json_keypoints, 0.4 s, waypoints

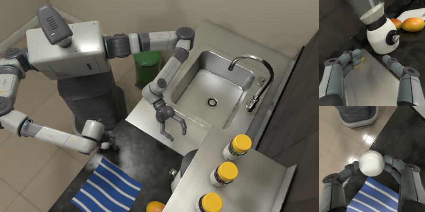R 539 90 57, -14 2 -99, 13 99 0, 54, tips 0 -37 145, 12 34 146, -12 34 146. L 616 440 163, 87 34 -35, 12 -85 -51, 49, tips 0 34 145, 12 -33 146, -12 -32 146. Camera 984 255 1192, -46 12 -88, 21 98 2
{"right": {"points": [555.5, 87.8, 176.0, 534.2, 53.5, 57.1, 543.6, 126.8, 57.3], "thumb": [0.0, -37.0, 145.0], "index": [11.5, 33.5, 146.3], "middle": [-11.5, 34.5, 146.4]}, "left": {"points": [511.5, 399.4, 205.4, 620.5, 410.4, 145.4, 612.0, 469.5, 180.9], "thumb": [0.0, 33.9, 145.3], "index": [11.5, -32.7, 146.5], "middle": [-11.5, -32.4, 146.2]}}

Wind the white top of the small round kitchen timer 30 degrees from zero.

{"right": {"points": [554.7, 88.3, 175.7, 533.0, 51.0, 56.8, 543.1, 130.3, 56.9], "thumb": [0.0, -40.6, 145.3], "index": [11.5, 36.7, 146.6], "middle": [-11.5, 37.7, 146.6]}, "left": {"points": [511.6, 399.4, 205.2, 620.5, 410.3, 145.1, 612.0, 469.5, 180.7], "thumb": [0.0, 34.4, 145.3], "index": [11.5, -32.6, 146.4], "middle": [-11.5, -32.5, 146.1]}}
